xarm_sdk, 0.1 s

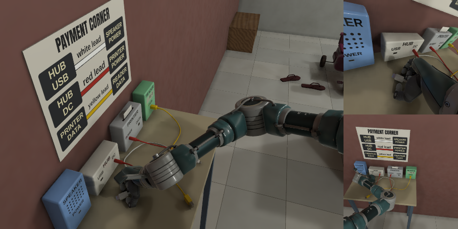R 633 -18 -2, 21 27 -94, 79 -62 0, 19, tips 17 23 106, 17 71 108, 6 43 74, -10 40 66, -21 39 59. Base. Camera 286 395 702, 34 -72 -61, -90 -43 0
arm.set_servo_cartesian([632.9, -17.5, -1.7, 179.9, -20.2, 51.9])
arm.set_gripper_position(165)
arm.move_thumb(16.7, 23.5, 106.3)
arm.move_index(17.0, 70.9, 107.7)
arm.move_middle(6.3, 43.3, 74.1)
arm.move_ring(-9.7, 40.0, 66.0)
arm.move_little(-21.3, 38.7, 59.4)
base.move(0.0, 0.0, 0.0)

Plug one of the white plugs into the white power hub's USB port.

arm.set_servo_cartesian([633.4, -17.3, -3.2, 179.9, -20.2, 51.9])
arm.set_gripper_position(164)
arm.move_thumb(16.5, 23.3, 106.3)
arm.move_index(17.1, 71.0, 107.6)
arm.move_middle(6.3, 43.3, 73.8)
arm.move_ring(-9.8, 39.8, 66.0)
arm.move_little(-21.1, 38.8, 59.4)
